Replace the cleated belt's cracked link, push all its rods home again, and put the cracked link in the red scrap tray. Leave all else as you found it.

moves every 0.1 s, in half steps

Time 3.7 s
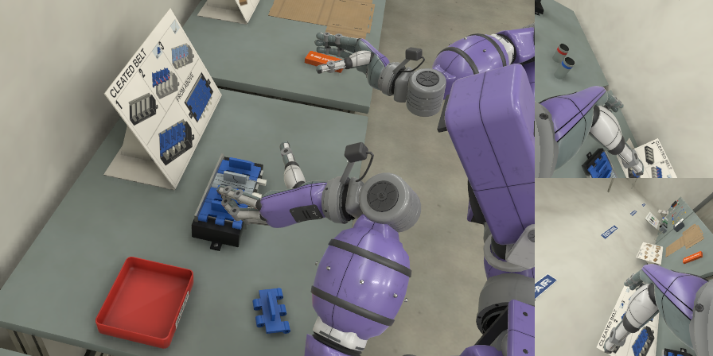C544 R537644494400507507507501600096t515488623i521606624m504606625r487607622e648634498 L505644406453517587576459549096t515512623i521394624m504394625r487393622e532675325

hold
Rm500498500
Ri498500500m500481499r500489501
Ri496500500m500456485r500458494
Ri495500500m502444462r502436467
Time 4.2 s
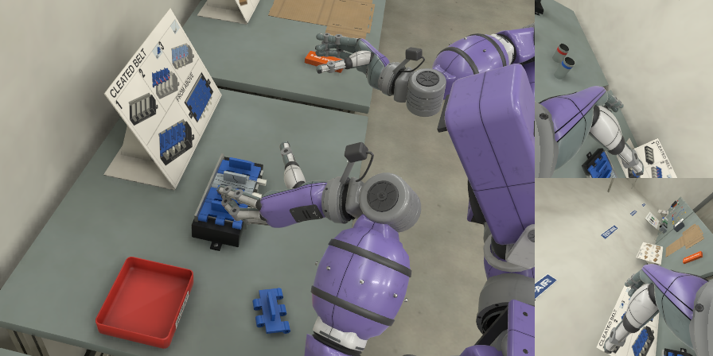C544 R537644494400507506507501600087t515488623i518605624m504574618r487579621e648634498 L505644406453517587576459549096t515512623i521394624m504394625r487393622e532675325

Rm502457456r503447447
Ri498500500m502481467r502476456
Rr501496477
Rm500499493r500499493
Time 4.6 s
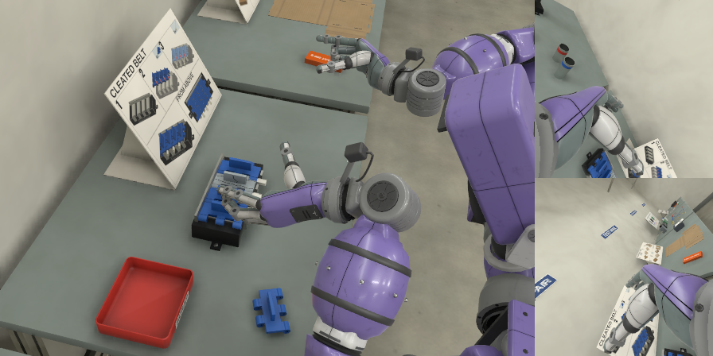C544 R537644494400507507507501600072t515488623i516605624m506544578r490540571e648634498 L505644406453517587576459549096t515512623i521394624m504394625r487393622e532675325

Rm500500496r500500495
hold
Li501500500r500511501
Li502500500m501500500r500542494
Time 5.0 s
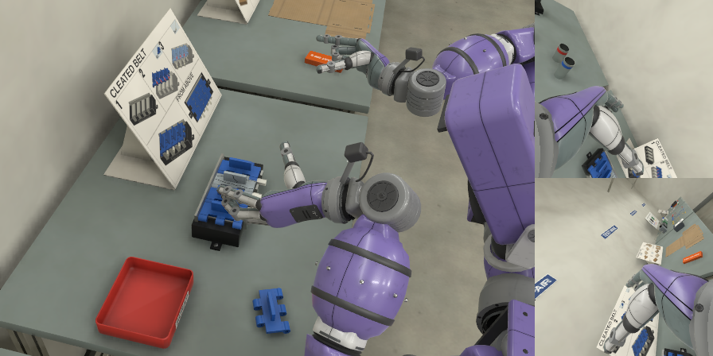C544 R537644494400507506507501600072t515488623i516605624m506544575r490540566e648634498 L505644406453517587576459549096t515512623i522395624m504394625r487399622e532675325

Lm502500500r502564467
Lr503553448
Li501500500r503526454
Lr501503475
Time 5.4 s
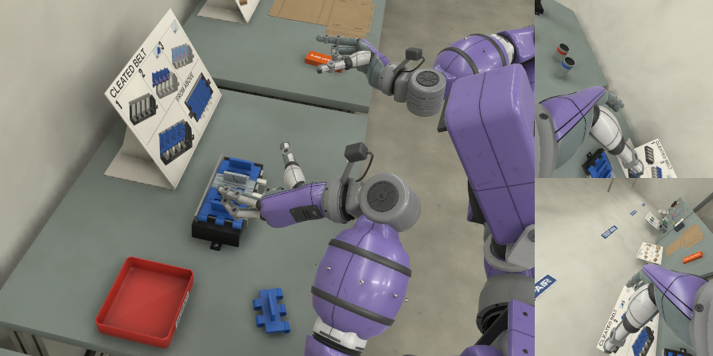C544 R537644494400507506507501600072t515488623i516605624m506544575r490540566e648634498 L505644406453517587576458549096t515512623i523395624m506394625r490461572e532675325

Lr500500492
Lr500499496
R499502502497500500500 Lr500500498
R495508503489500501500
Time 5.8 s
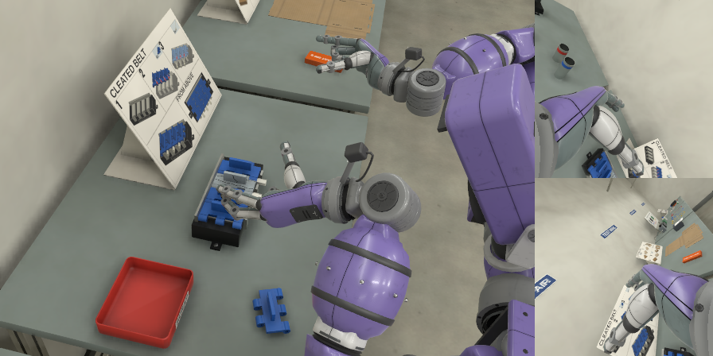C544 R537644495400507506507502600072t515488623i516605624m506544575r490540566e648634498 L505644406453517587576459549096t515512623i524395624m506394625r490460566e532675325

R489522507472502503500
R486538512451504507500e480520520
R480552515431506510500e475532529
R481566518416512510500e471540533
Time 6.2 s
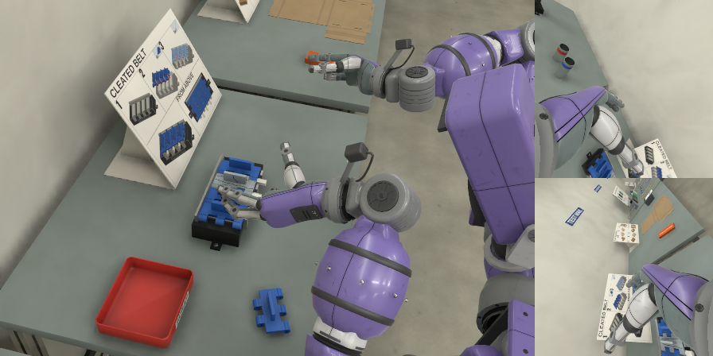C544 R534653497400504508509543590072t515488623i516605624m506544575r490540566e644638502 L505644406453517587576459549096t515512623i524395624m506394625r490460566e532675325

R482580516400520511500e470548535
R486590515389528509500e472556536
R494596511380534507500e477564536
R503598505374544505500e486568534
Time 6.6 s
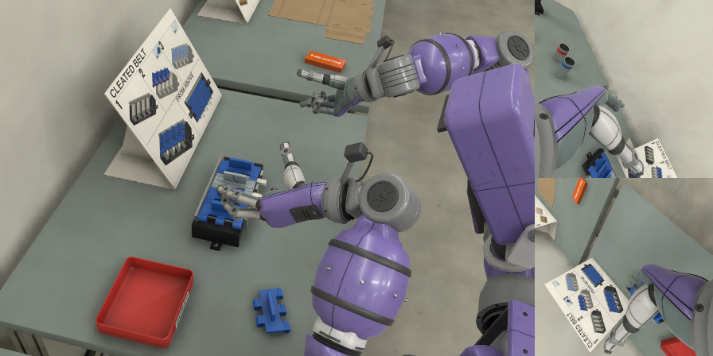C544 R532674501404512526517596521072t515488623i516605624m506544575r490540566e638650510 L505644406453517587576458549096t515512623i524395624m506394625r490460566e532675325

R513592500375552501500e492570529
R519580492375556494500e500570526
R524566489379558489500e510564520
R529550489386556487500e516558515
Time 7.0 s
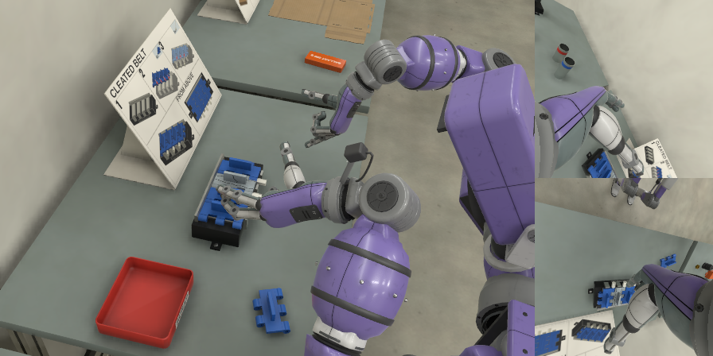C544 R537692499421549538509570430072t515488623i516605624m506544575r490540566e637665515 L505644406453517587576458549096t515512623i524395624m506394625r490460566e532675325

R527532491398552484500e521552512
R526518493410548482500e522540507
R524506496426538485500e522532504
R518498499443530488500e520528503
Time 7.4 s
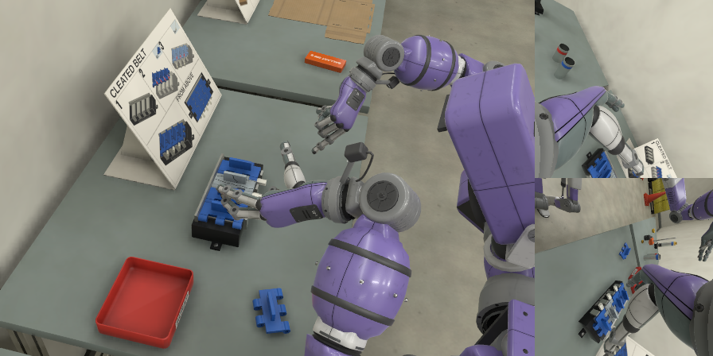C544 R543696497439577521485514402072t515488623i516605624m506544575r490540566e642674517 L505644406453517587576459549096t515512623i524395624m506394625r490460566e532675325

R513498503459522491500
R507498501477512494500
R503498500491504498500
hold
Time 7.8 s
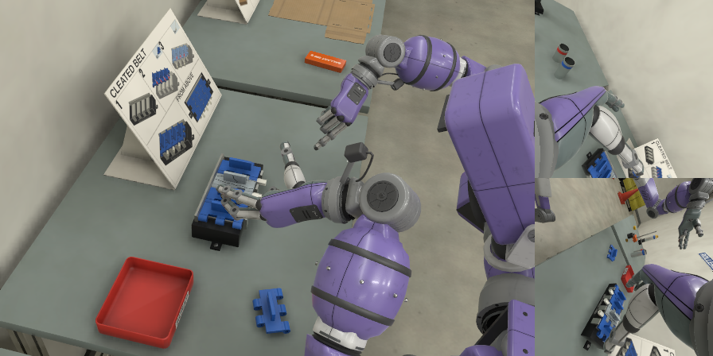C544 R545696497444582513477499403072t515488623i516605624m506544575r490540566e644676517 L505644406453517587576458549096t515512623i524395624m506394625r490460566e532675325

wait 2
L500502503
L503508510500504497500
L505516517499510492500e500502500
L507524526499514489500e501498498
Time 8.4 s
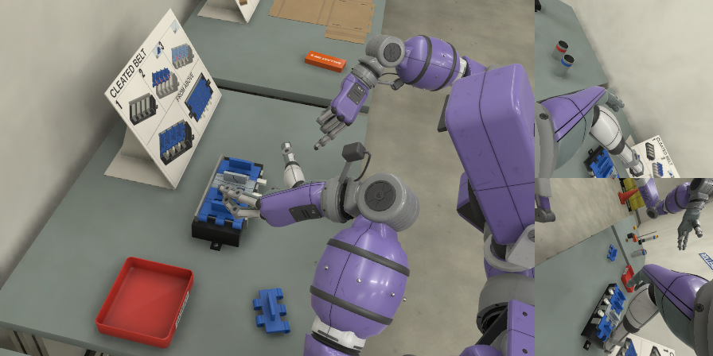C544 R545696497444582513477500403072t515488623i516605624m506544575r490540566e644676517 L506646408457519588577456547096t515512623i524395624m506394625r490460566e531675325

L512534533498516486500e501498498
L518542542498520480500e499502502
L524548547498524473500e498504503
L530556549499526469500e499504502
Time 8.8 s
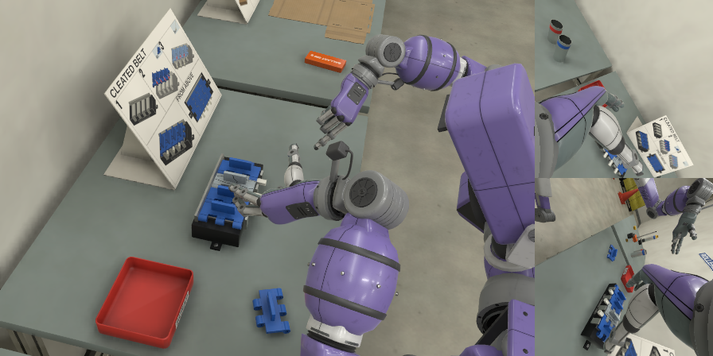C544 R545696497444582513477500403072t515488623i516605624m506544575r490540566e644676517 L510655417474525593576446536096t515512623i524395624m506394625r490460566e531676326

L538560552502528466500e499506502
L546562554505530458500e499506502
L553562552505530451500e498508506
L559556548508528445500e498508506
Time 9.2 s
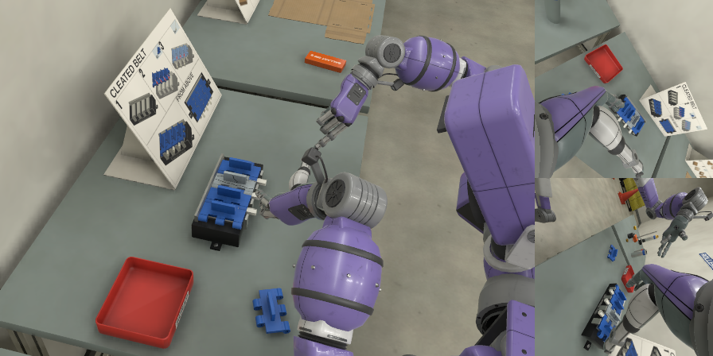C544 R545696497444582513477500403072t515488623i516605624m506544575r490540566e644676517 L521669429502526596561423520096t515512623i524395624m506394625r490460566e531677326

L564552548511526437500e499508502
L565544543512522433500e499506502
L564526542516518428500e498508506
L558504540520512426500e498508506
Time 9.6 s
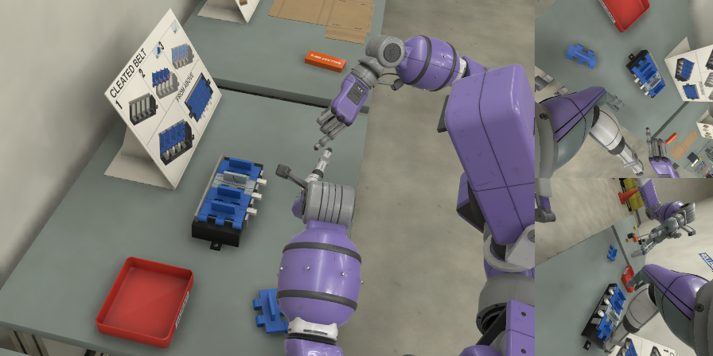C544 R545696497444582513477500403072t515488623i516605624m506544575r490540566e644676517 L536677439527509596518402504096t515512623i524395624m506394625r490460566e530679327

L550480539522508423500e498502506
L539456538526504424500e498496509
L527432537530500427500e498492509
L511416534530494427500e499486512
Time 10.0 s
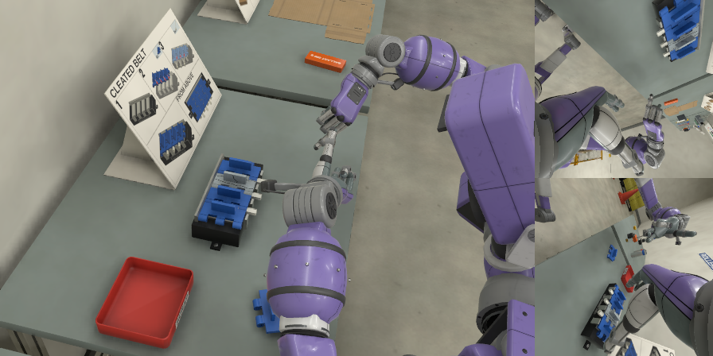C544 R545696497444582513477500403072t515488623i516605624m506544575r490540566e644676517 L545667448525475593463408485096t515512623i524395624m506394625r490460566e530678329

L490412533528488428500e497492513
L469416529526482429500e498490509
L451428527521478428500e499486512
L432438525517472427500e497486513
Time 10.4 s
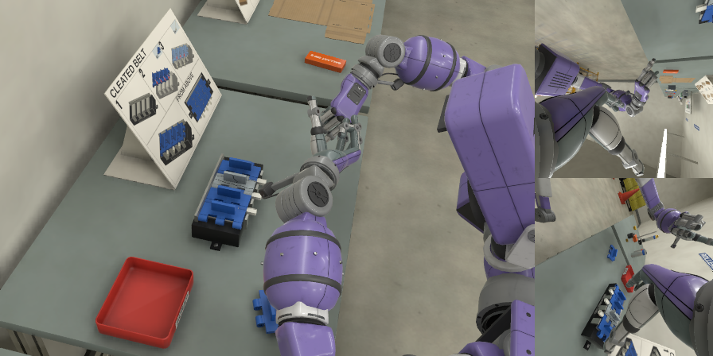C544 R545696497444582513477500403072t515488623i516605624m506544575r490540566e644676517 L538648454492453588425445464096t515512623i524395624m506394625r490460566e530675332

Re500502500 L419456523513468429500e499488512
Re500502500 L414476519507466429500e499488512
L412494515500464432500
L413518511493464434500
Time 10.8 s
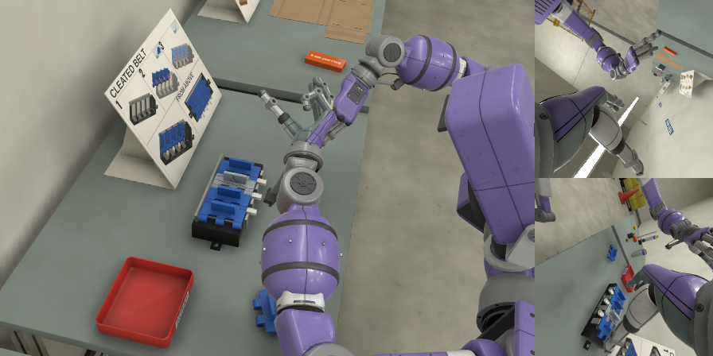C544 R545696497444582513477500403072t515488623i516605624m506544575r490540566e644676517 L518643458448465578419491442096t515512623i524395624m506394625r490460566e530671334

L417534506489464436500e501482511
L426550500484466439500e501484511
L440564496478468440500e501486511
L452572490474470442500e501486511
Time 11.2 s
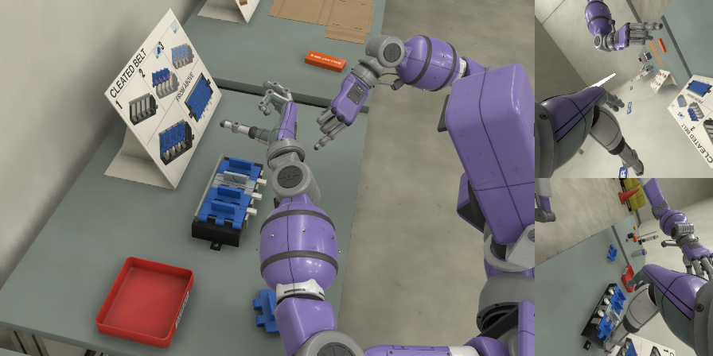C544 R545696497444582513477500403072t515488623i516605624m506544575r490540566e644676517 L500655458422505562439517422096t515512623i524395624m506394625r490460566e530668337

L467576487474474446500e502486507
L481578482471476449500e503484510
L493574479471480452500e503486510
L503568477473484456500
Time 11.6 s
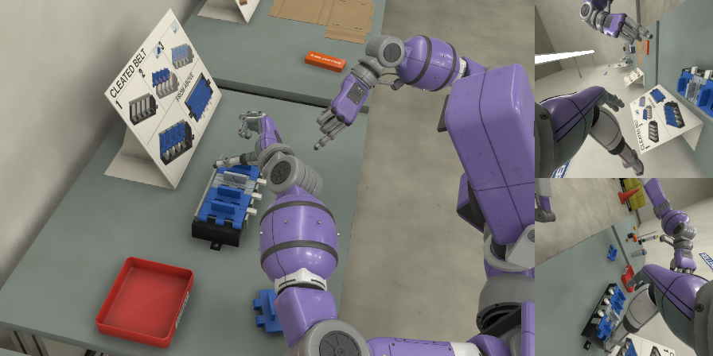C544 R545696497444582513477500403072t515488623i516605624m506544575r490540566e644677517 L495673454422547542462518410096t515512623i524395624m506394625r490460566e530665339

L511562476474486459500
L517554475474490465500
L521548476476492469500
L523540477479494471500e502488507
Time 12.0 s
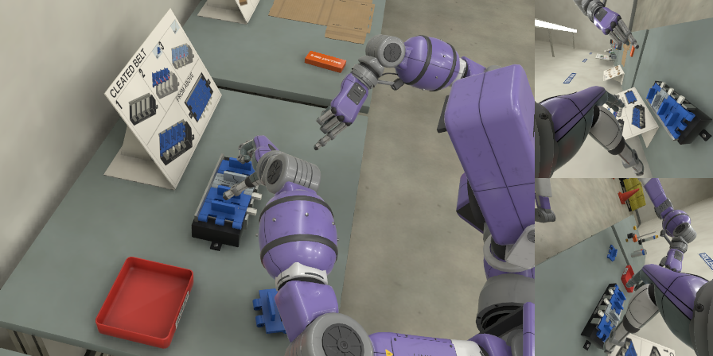C544 R545696497444582513477500403072t515488623i516605624m506544575r490540566e644677517 L499687447436573525473509404096t515512623i524395624m506394625r490460566e531664340

L523534480481496475500e503488502
L518524484485496480500e502492504
L515520487487496485500e501496506
L513512490491498488500e500498503
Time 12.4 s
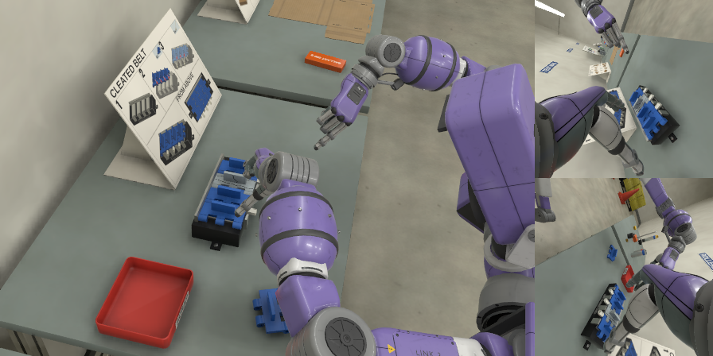C544 R545696497444582513477500403072t515488623i516605624m506544575r490540566e644676517 L504693443448584514477502403096t515512623i524395624m506394625r490460566e531662341

L508508493493500492500e501498498
hold
L502500501
L502500501
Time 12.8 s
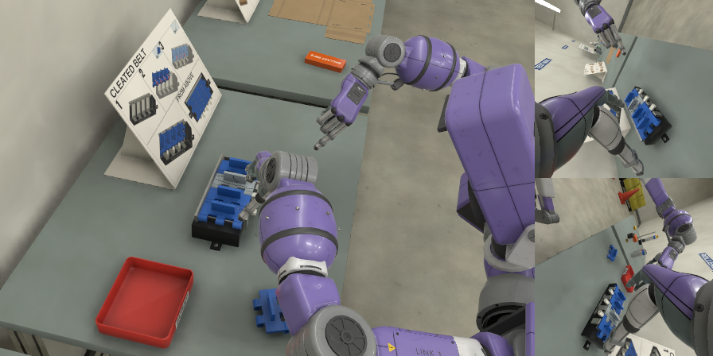C544 R545696497444582513477500403072t515488623i516605624m506544575r490540566e644676517 L505694442451586511477500403096t515512623i524395624m506394625r490460566e531661341

hold
hold
B506501500
B517502500
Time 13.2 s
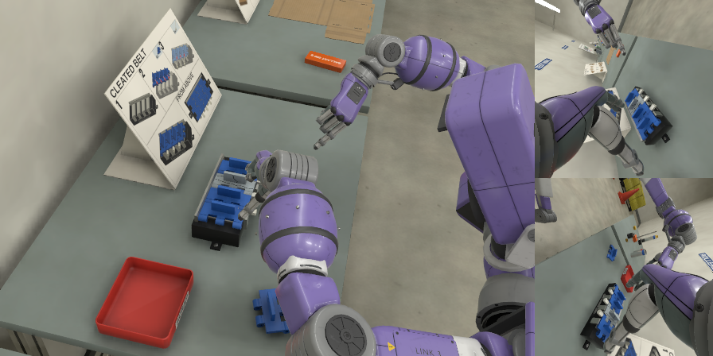C544 R544695497443581513477500403072t515488623i516605624m506544575r490540566e643676517 L504694442450586511477500403096t515512623i524395624m506394625r490460566e530661341

B526502500
B525502500
B514501500
hold
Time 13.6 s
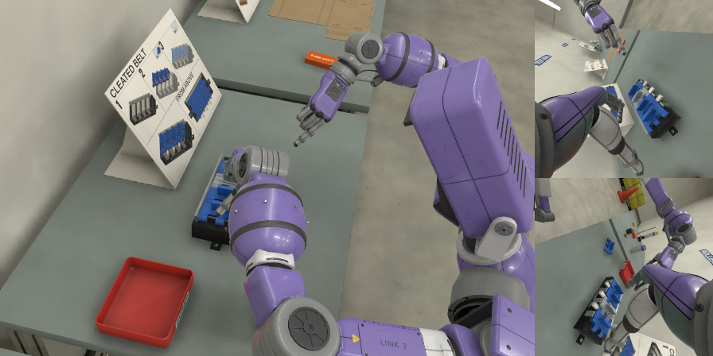C544 R534696500444582513477500403072t515488623i516605624m506544575r490540566e634676520 L494695445451586511477500403096t515512623i524395624m506394625r490460566e521661344

L510494497502500501500
R503498500
hold
L497502500
